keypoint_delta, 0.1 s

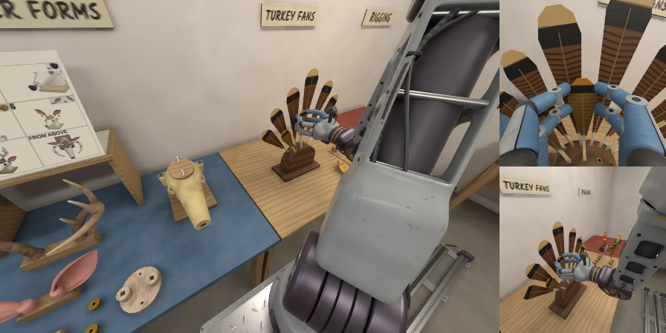R 217 291 636, -49 3 87, 85 -19 48, 34, tips 19 -25 146, 18 25 146, -18 25 146, -18 -25 146. Base. Camera 590, 0 65 76, 100 0 0

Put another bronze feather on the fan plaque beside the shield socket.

R500502500512497507488503493t500506498i500490498m500491498r500510497 B500500500
